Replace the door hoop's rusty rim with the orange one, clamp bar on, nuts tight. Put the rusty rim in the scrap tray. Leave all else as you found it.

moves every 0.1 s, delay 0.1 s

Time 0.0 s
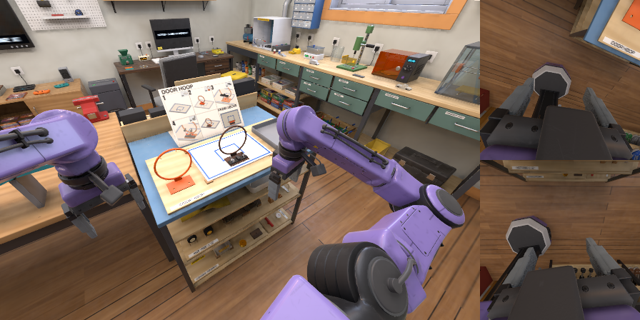C540 R536612349498600502572500569094e605589315 L434597314502600499571499571094e436523233

hold
R499500499500499500500
R495500498499497501500
R488500494497492501500
R479500489495487502500
R470500483493481503500
R464499477491476504500
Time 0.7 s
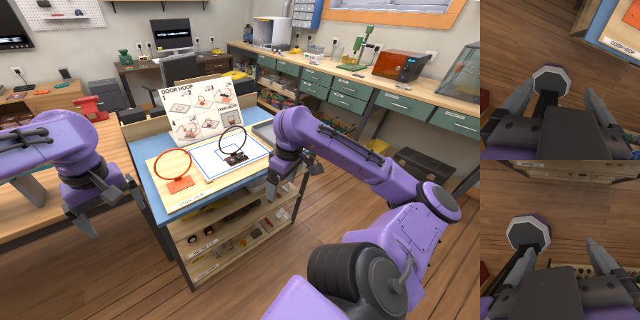C540 R532613348497600498566503575094e603588317 L434597314502600499571499571094e435523233

R459498471489470505500
R456498464487466506500
R454497457485463506500
R455497452484461506500
R457497447483460506500e463464528
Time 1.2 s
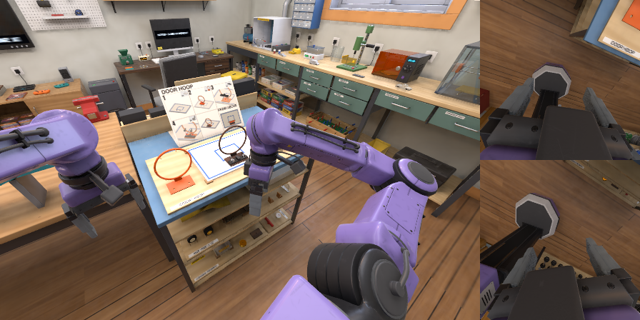C540 R515612334496598479526521594094e595580329 L434597314502600499571499571094e436523233

R461497445482461506500e460459525
R466498445482463506500e458454520
R471501446482465506500e455450514
R475504450483469506500e454446506
R477508456485474507500e453445498
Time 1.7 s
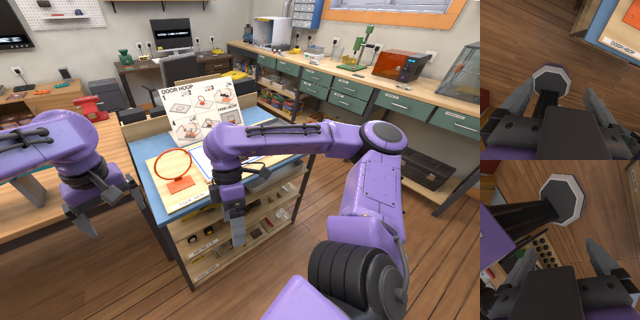C540 R499611310508589455468545583094e576561339 L434597314502600499571499571094e436523233

R479512465488479508500e453444490
R480516475491483509500e454445483
R480520487496487510500e455446475
R481522500501491511500e457449468
R481524513506493512500e460452461
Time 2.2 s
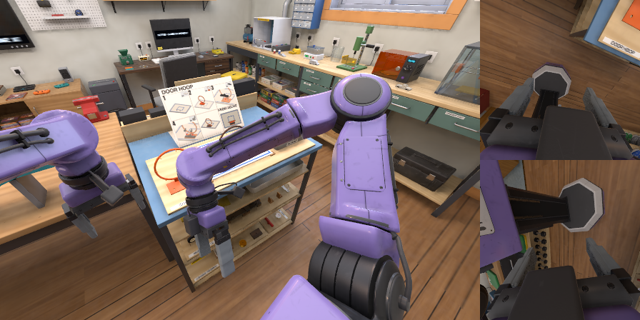C540 R490617296517582445439553559094e555536335 L434597314502600499571499571094e436523233

R483523525511495513500e463457457
R485520536515495514500e466462454
R487515546519495514500e470467452
R489510552521495513500e472473452
R492504556523495511500e475478454
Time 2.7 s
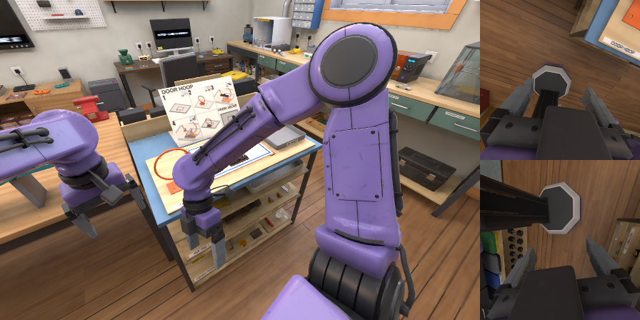C540 R482626307505591459425530559094e538518317 L434597314502600499571499571094e436523233

R494498556523495510500e478483457
R496493553522495508500e482487461
R498490547520496506500e485491465
R500488540518497504500e488493471
R500489531514497503500e490495477
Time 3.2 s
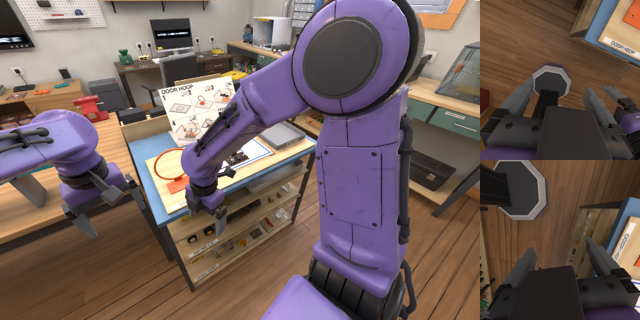C540 R479626330493599490418500558094e529511299 L434597314502600499571499571094e436523233

R500492521510498502500e493497485
R500496511e496499491
hold
hold
hold
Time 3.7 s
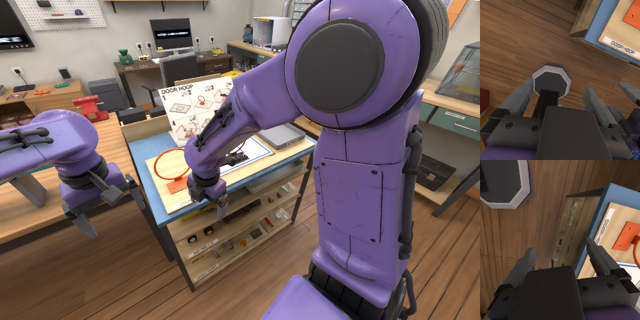C540 R479623340490599504417490555094e527510293 L434597314502600499571499571094e436523233

hold
B500500497
B500500490
B500500480
R501500500 B500500471
R502500500 B500500461
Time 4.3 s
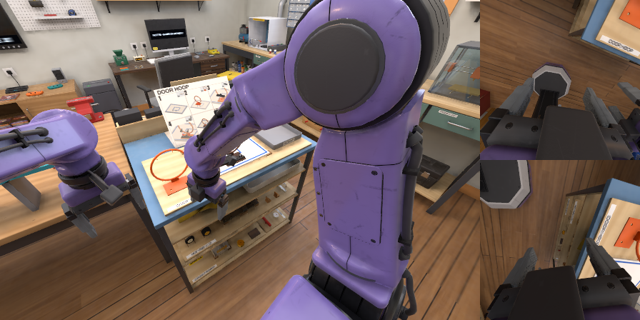C540 R479623340490599504417490555094e527510293 L434597314502600499571499571094e436523233

B500500453
L501500500 B500500445
R501500500 B500500438
L501500501 B500500432
B500500427
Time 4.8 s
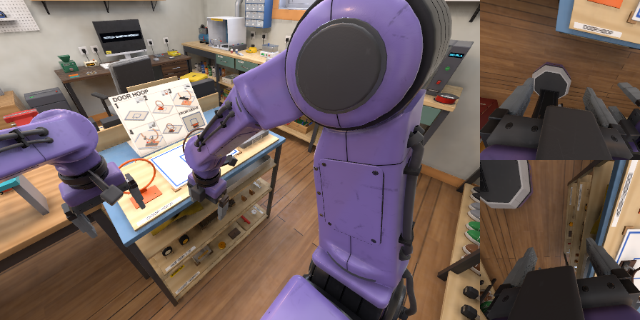C540 R480623339490599504417490555094e527509293 L434597314502600499571499571094e436523233

B500500423
R501499500 L501499500 B500500420
B500500419
B500500419
R500500500 B500500420
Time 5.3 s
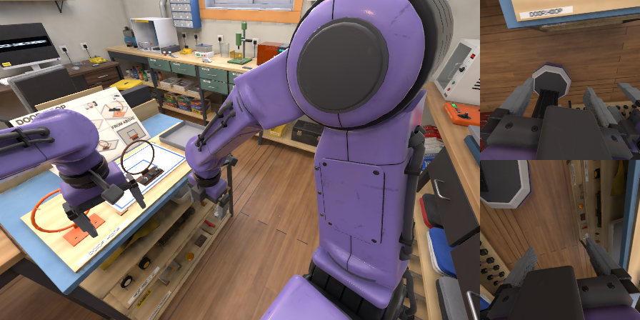C540 R480623339490599504417490555094e527509293 L434597314502600499571499571094e436523233

B500500421
B500500424
B500500429
L500500499 B500500435
B500500442
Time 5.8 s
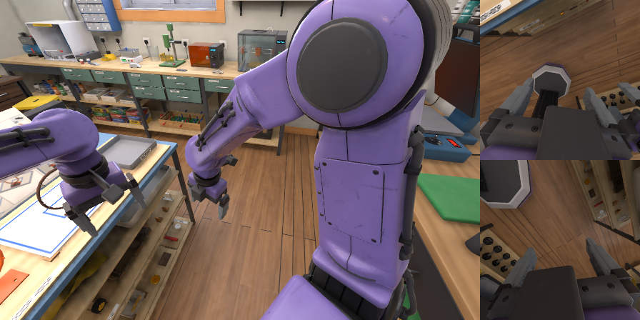C540 R480623340490599504417490555094e527509293 L434597314502600499571499571094e436523233

B500500449
B500500457
R499500499 L499500499 B500500466
B500500476
B500500485
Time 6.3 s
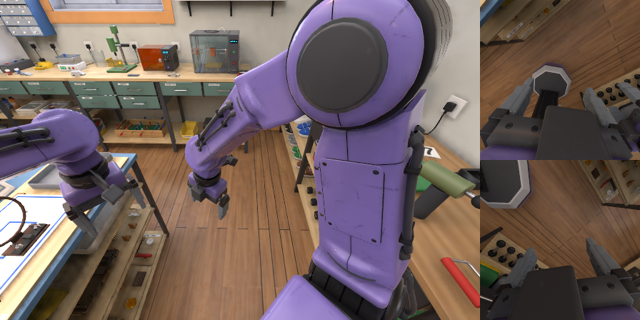C540 R480623340490599504417490555094e527509293 L434597314502600499571499571094e436523233

R498500499 L498500499
B506500499
B517500501
B529500501
B539500501
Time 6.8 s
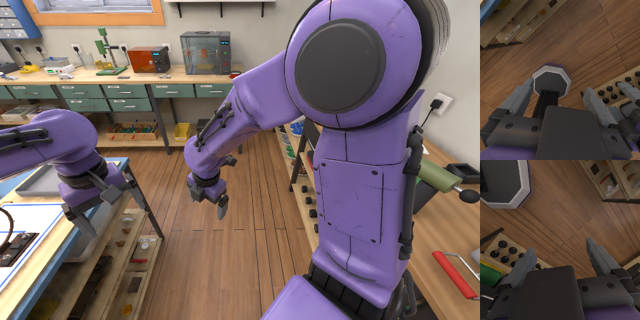C540 R479622340490599504417489555094e525510294 L433597314502600500571499571094e435523234

B547500500
L499501501 B555500500
B561500500
B565500500
B566500500
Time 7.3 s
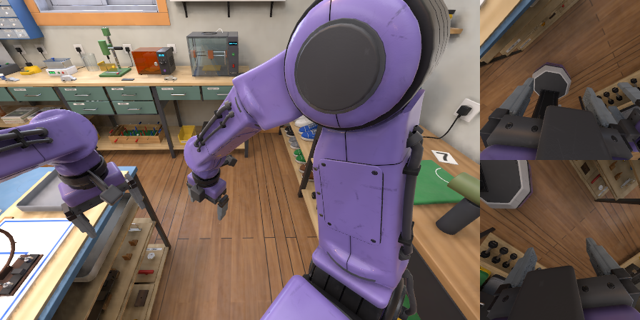C540 R479623340490599504417490555094e526510293 L434597314502600499571499571094e435523233

B567500500
B565500500
B561500500
B555500500
R501499499 B548500500
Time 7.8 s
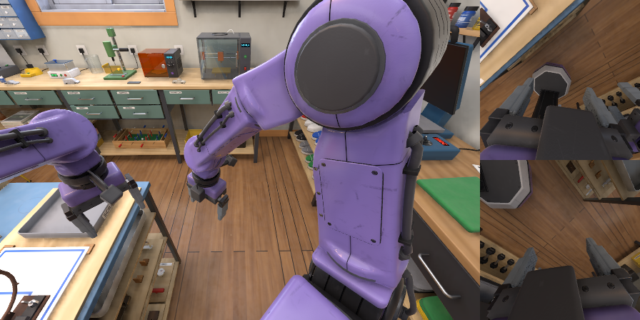C540 R480623339490599504417490555094e527509292 L434597314502600499571499571094e436522232

B538500500
B528500500
R502498498 B517500500
B507500502
B501500508
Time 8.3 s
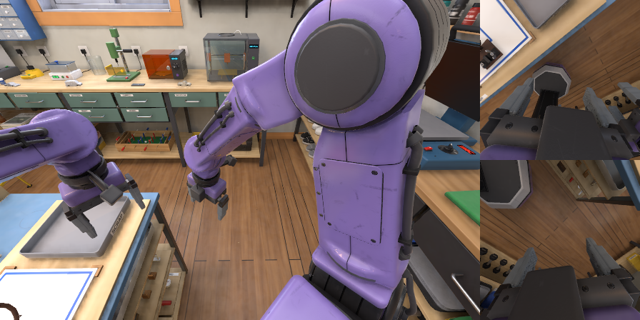C540 R480623339491599503417490555094e527509292 L434597314502600499571499571094e436523232

B499500520
B500500534
R498500500 B500500547
R497500500 L497501499 B500500557
R498500499 B500500565
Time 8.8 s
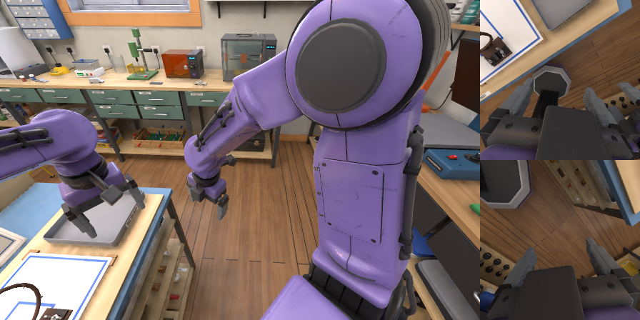C540 R479623339490599504417490555094e526510293 L434597314502600499571499571094e435523232

B500500571
R500500499500499500500 L500499499 B500500575
B500500575
B500500573
B500500569
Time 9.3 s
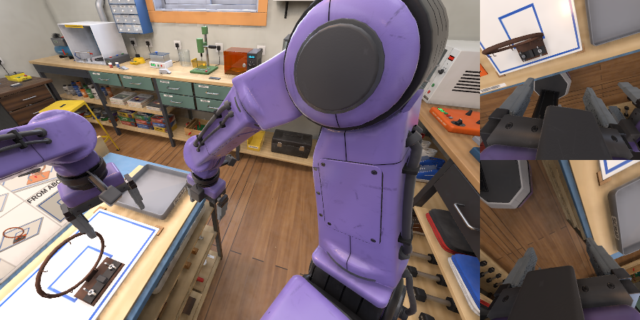C540 R479623339490599504417490554094e526510293 L434597314502600499571499571094e436522232

B500500562
B500500553
B500500542
L501500501 B500500529
B500500515
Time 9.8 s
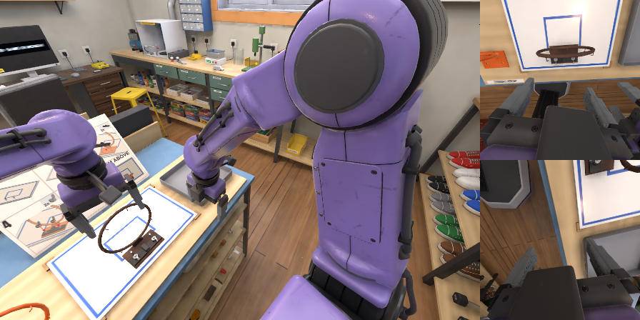C540 R479623339490599504416490554094e527510293 L434597314502600499571499571094e436522232

R502500501500501500500 L502500501
hold
hold
hold
R500499499
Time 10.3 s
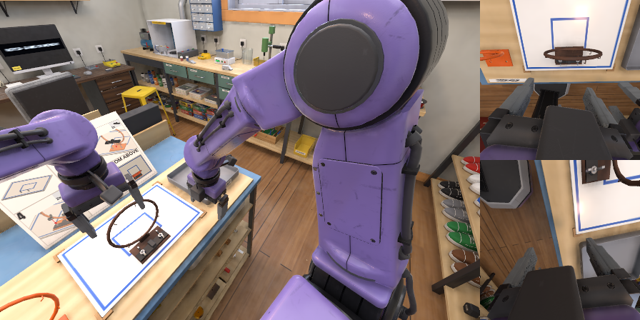C540 R479623340490599504417490555094e526510293 L434597314502600499571499571094e435523232

hold
hold
R500500500
hold
hold
L501505498500505500500
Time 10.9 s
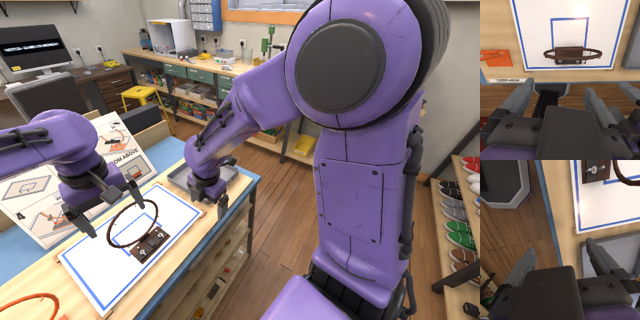C540 R479623339490599504417490555094e526510293 L434597314502600499571499571094e436522232

L503511495500512501500
L505520492500522502500
L507528489500531503500
L509537487500540503500
L512542485500545504500
